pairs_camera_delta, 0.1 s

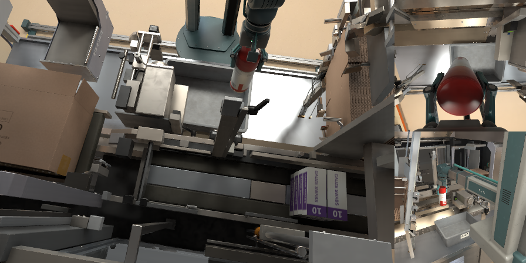R 146 -200 771, -3 48 88, -99 -14 4, 65. Camera 1691, 1 -32 -95

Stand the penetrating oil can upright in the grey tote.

position x=-29 y=-13 z=+58 rotation rx=+0.1 ry=-0.1 rz=+0.1 grip=-10
